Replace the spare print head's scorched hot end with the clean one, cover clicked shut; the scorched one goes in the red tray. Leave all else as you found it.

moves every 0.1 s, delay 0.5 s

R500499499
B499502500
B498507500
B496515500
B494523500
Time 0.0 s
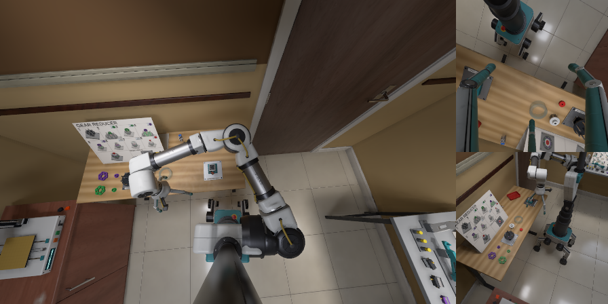C569 R427704271500600500400500501175t500404700i583548700m417548700e506628311

B491531500
B489537500
B487543500
B486549500
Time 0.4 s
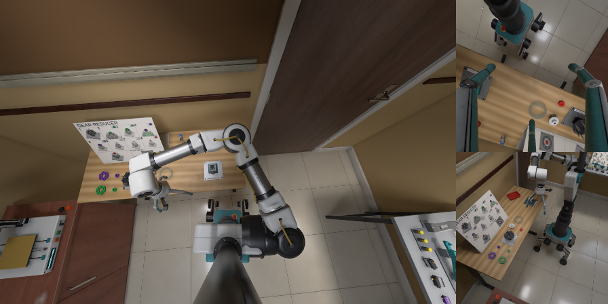C569 R426704271500600500400500501175t500404700i583548700m417548700e505628311

B484554501
B483559501
B481563500
B480566500
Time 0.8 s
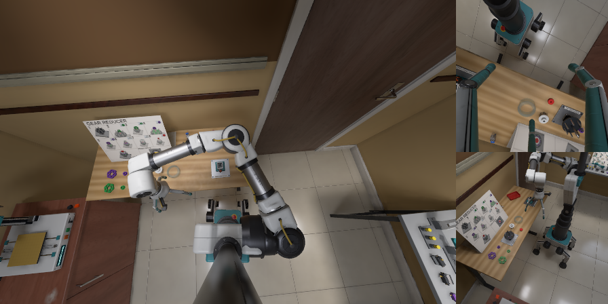C569 R425704271500600500400500501175t500404700i583548700m417548700e506628312

B480568500
B480570501
B479571501
B479571500
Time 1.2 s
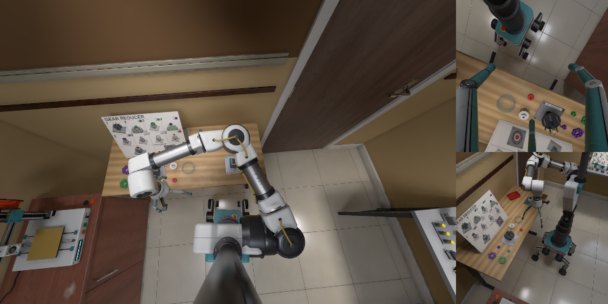C569 R426704271500600500400500501175t500404700i583548700m417548700e507628312

B480569500
B480567500
B481565501
B482562501
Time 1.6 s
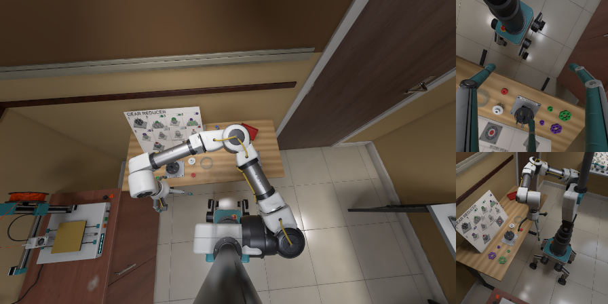C569 R426704271500600500400500501175t500404700i583548700m417548700e509628312

B483558500
B485553500
B486547500
B488540500
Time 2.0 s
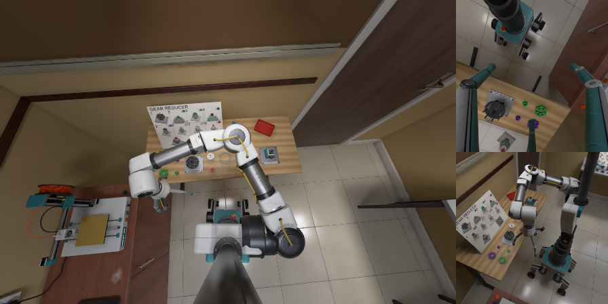C569 R427704271500600500400500501175t500404700i583548700m417548700e510628312

B490534500
B492527500
B494520500
B496513501
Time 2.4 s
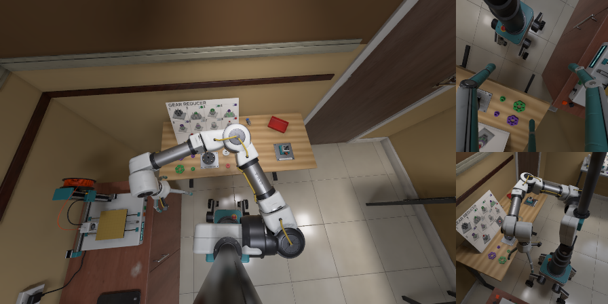C569 R428704271500600500400500501175t500404700i583548700m417548700e510628312

hold
hold
hold
hold
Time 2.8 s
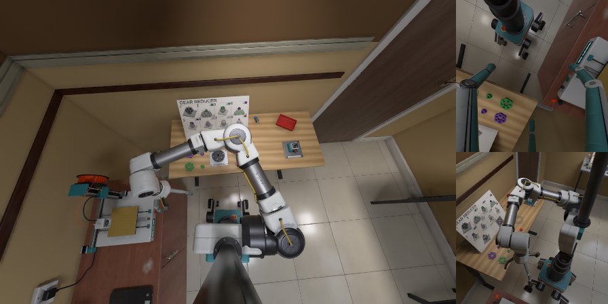C569 R429704271500600500400500501175t500404700i583548700m417548700e510628312

hold
hold
R506499502500506499500t500503501i497498501m503498501
R516499505500512499500t500510503i487492504m513492504
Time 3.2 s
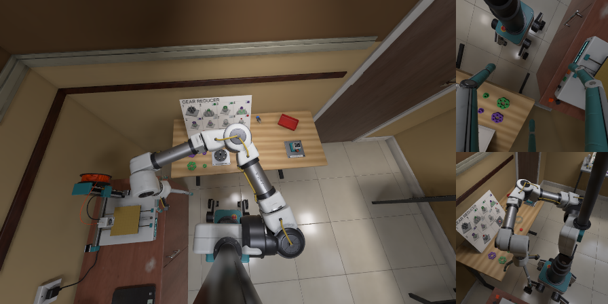C569 R429704271500600500400500501175t500404700i583548700m417548700e508628312

R531499512500524498500t500504500i496498500m504498500
R543499517499534497500t500503500i495497501m505497501
R554499523499544496500t500516503i479488504m521488504
R560499526498550495500t500501499i500500498m500500498
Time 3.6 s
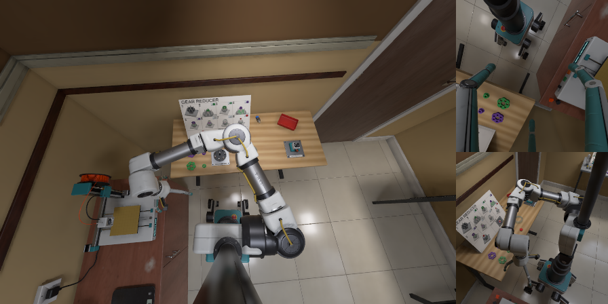C569 R427704271500600500400500502175t500404700i583548700m417548700e506628311

R563500529497553495500t500498498i504503497m496503497
R564500531496554495500t500497496i509505495m491505495
R563500533495554496500t500508499i500500498m500500498e577496509
R563500535495555496500t500510500i496497500m504497500e582497504
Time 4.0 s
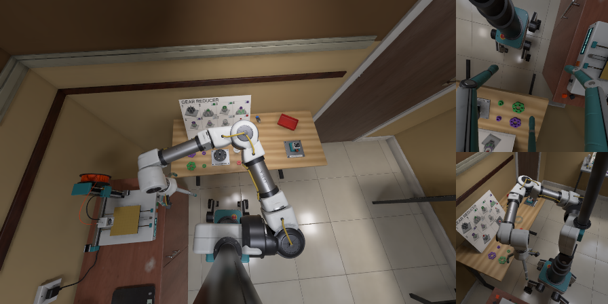C569 R437704275502600499404502528162t500411701i575543702m425543702e513626314

R562500537494554497500t500506500i496498500m504498500e584497498
R560501539494553498500t500505500i493496500m507496500
R559502541494552499500t500505500i496498500m504498500
R558502542495550499500t500505500i495497500m505497500
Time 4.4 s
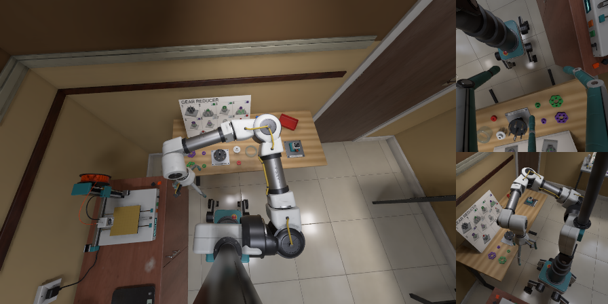C569 R457704284505600494436508576155t500416699i572542700m428542700e534625319

R558502542495548500500t500505500i496498500m504498500
R558501541495547501500t500505500i494496500m506496500e576508472
R559502540496546501500t500505500i491495500m509495500e574509467
R560501538496545502500t500505500i494497500m506497500e571509462
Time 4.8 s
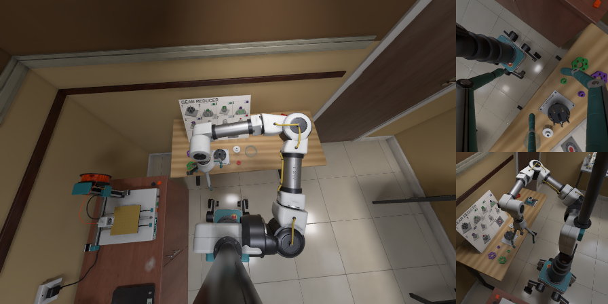C569 R476705296501599485490515598138t500426699i566538699m434538699e560624320

R562502535497544502500t500505500i495498500m504498500
R563502533497543503500t500507500i496497500m504497500
R564502530498543503500i496497500m504497500
R565502528498542503500t500507500i494496500m506497500
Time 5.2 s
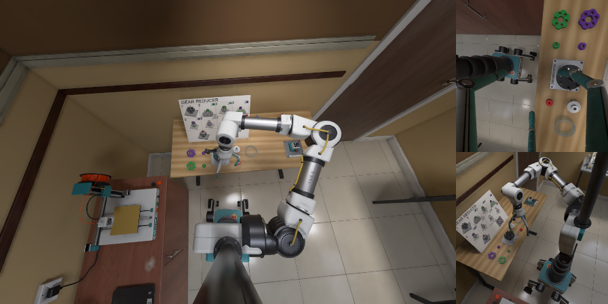C569 R494706310491598481542521588125t500432699i560534699m440534699e586628314

R565502526499542503500t500505500m505498500e551516446
R566503524499542503500t500505500i495498500m505498500e546513444
R566503522499543503500t500505500i495498500m504497500
R567503520500543504500t500507500i494496500m506496500
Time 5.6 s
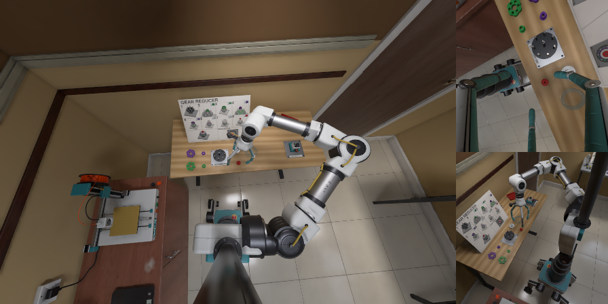C569 R513706321479597485578526557109t500440699i553530699m447530699e608630300

R567503519501544504500t500505500i496497500m509495500
R567503518501544504500t500507500i494497500m506497500
R566503517502545504500i491495500m504498500
R565504516502546503500t500505500i496498500m504497500
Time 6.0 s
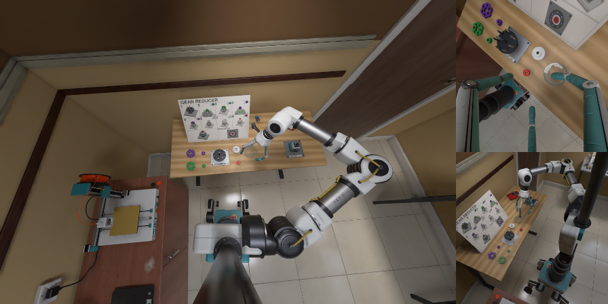C569 R533707331470595495594530515095t500447699i547527699m453528699e625635284

R565504515503547503500t500505500i496497500m504497500
R565504515503548503500t500505500i496497500m504497500
R564505514504550503500t500502500i498499500m502499500
R564506512504551502500t500511498i486492497m515492497
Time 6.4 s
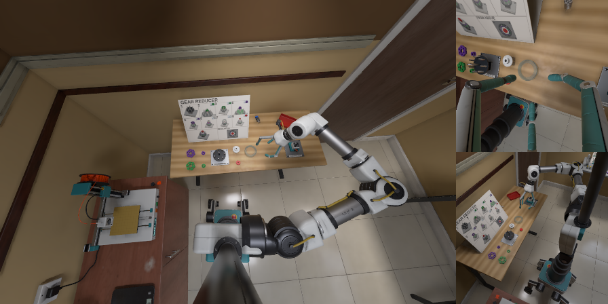C569 R555709339467594511589535470078t500455699i540523699m461523699e636641266

R562506507504546501500t500502500i498499500m502499500
R561506502504538501500t500508499i491495499m509495499
R557506496503527500500t500496501i505503501m495503501
R551506492502518500500i504502501m497502501
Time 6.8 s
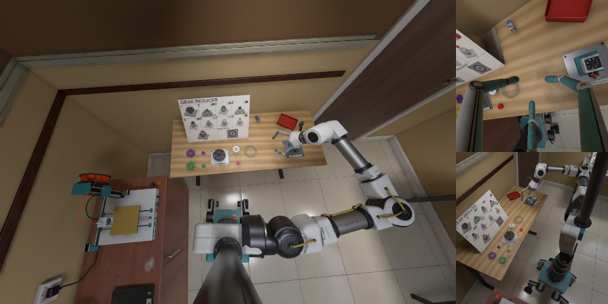C569 R576710346474592530560540431066t500461700i534519699m465520699e641647250

R540505491501511499500t500496501
R529504491501507499500e499510481
R518502493e499508487
R511501495e499507491
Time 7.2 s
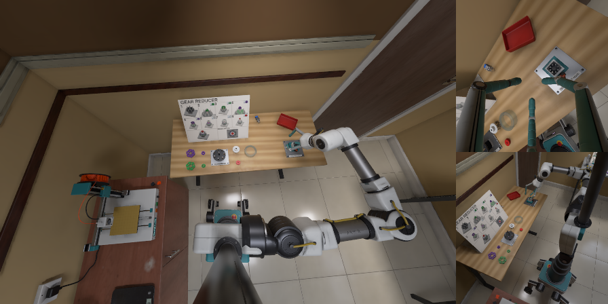C569 R597713349489590543520544412049t500468699i526515699m474515699e643652239

hold
R501499498500501500500
hold
hold
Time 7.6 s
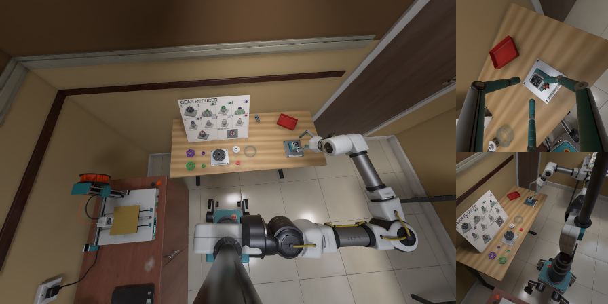C569 R611714347495589545508545411059t500464700i531518700m469518700e643655231

hold
hold
hold
hold
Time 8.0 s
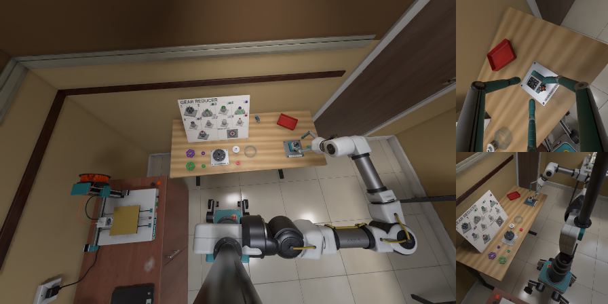C569 R613715346496589545507545411059t500464700i531518700m469518700e643656229

R498497499
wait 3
R499498499
hold
R499499499
R498504501
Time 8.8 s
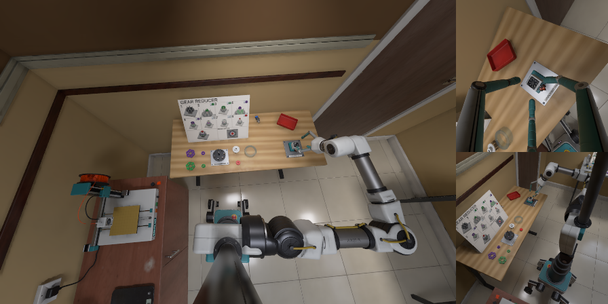C569 R613714346496589545507545411059t500464700i531518700m469518700e643656229

R497511503
R494521506
R493529509
R493531510
R494528510t500502500i498499500m501499500
R495523508t500506499i493496499m507496499
R496518507t500502500i498499500m502499500
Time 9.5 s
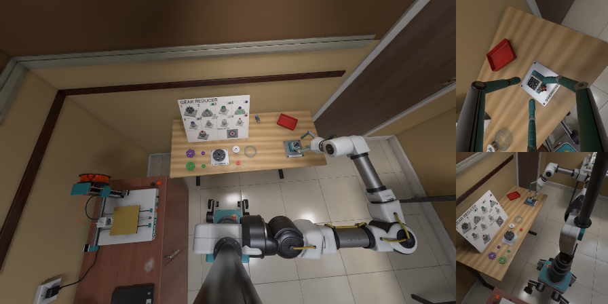C569 R612716347496589545507545411059t500464700i531518700m469518700e643656229

R497513505
R498508504
hold
hold
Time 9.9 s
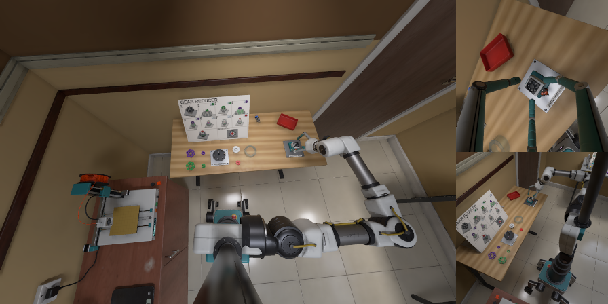C569 R611726350496589545507545411057t500465700i530517700m470517700e643655233

R499499499
Rt500503500i498499500m502499500
Rt500505500i495498500m504497500
Rt500505500m505497500
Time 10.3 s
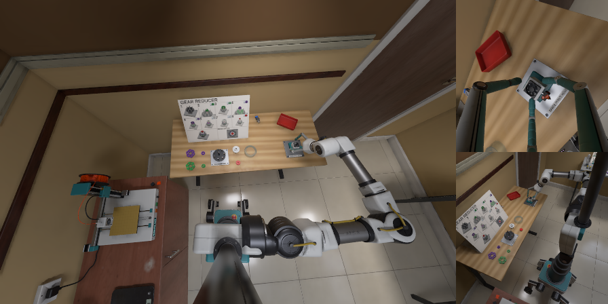C569 R610731352496589545507545411053t500467700i529516700m472516700e643654236

Rt500505500i495497500m505497500
Rt500505500i496497500m505498500
Rt500505500i500499500m500500499
Rt500505500
Rt500505500
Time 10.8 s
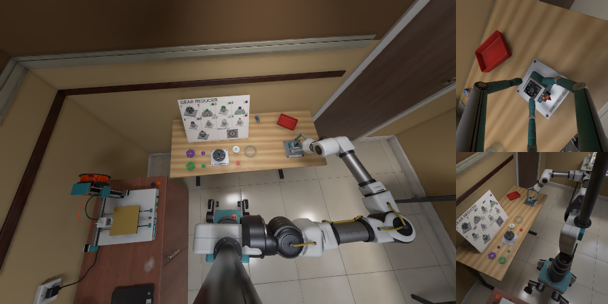C569 R610731352496589545507545411049t500470700i527515700m473515700e643654236

Rt500505500i499500500
Rt500505500m500501501
Rt500505500
Rt500504498i493497498m505497499
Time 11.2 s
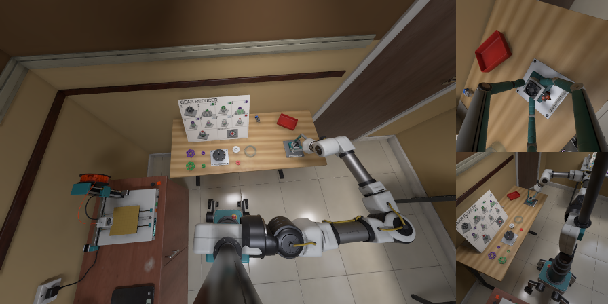C569 R610731352496589545507545411040t500476700i524513700m476514700e643654236

Rt500512495i483490494m516491495
Rt500519492i474485490m525485491
Rt500521492i472485490m527485490
hold
Rm526487491
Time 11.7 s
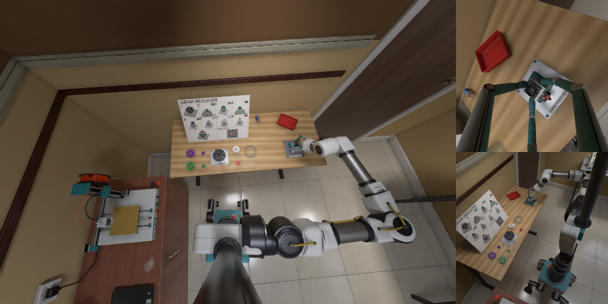C569 R610731352496589545507545411037t500483700i524514700m474515700e643654236

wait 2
R499496498
R499495498
R499493498
R499490498
R499487498
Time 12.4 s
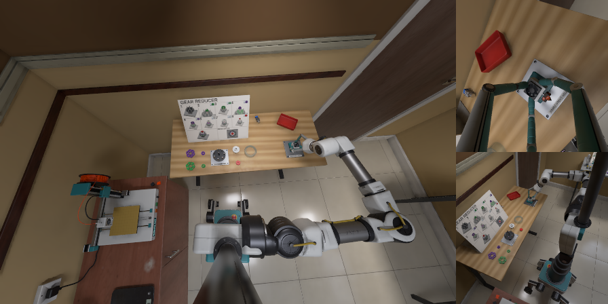C569 R610731352496589545507545411031t500485698i522511699m477512699e643654236

R499483498
R498484499
R498483500
R498483499
R499485499t500518494i473485489m527487490
R499488499
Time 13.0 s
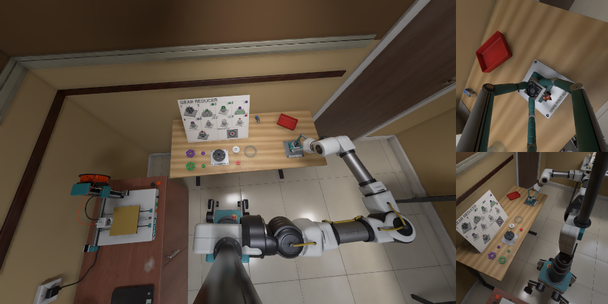C569 R610729352496589545507545411031t500486698i522512699m477513699e643654236

R499491499
R499494499
hold
hold
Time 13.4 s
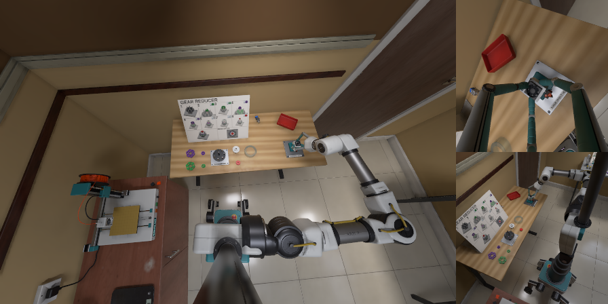C569 R610725352496589545507545411031t500486698i522512699m477513699e643654235

hold
R491498498
R481498497499500500500
R464498496498500500500
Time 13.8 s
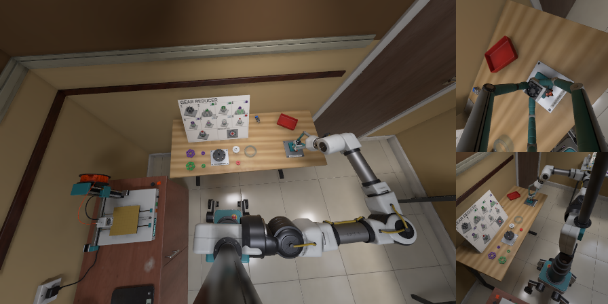C569 R610722352496589545507545411031t500486698i522512699m477513699e643654235

R450498495497501499500
R438500493496501499500e496485534
R434504492495501499500e494482540
R443514493t500517494i472486489m527486490e492484538
R456524494
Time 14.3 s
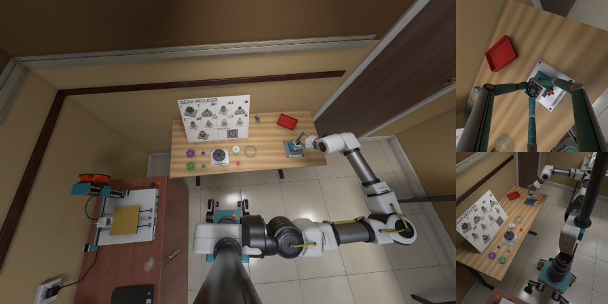C569 R608722352496589545507545411031t500486698i522512699m477513699e643653236

R473529496499500501500
R484528497
R492523497
R495519498
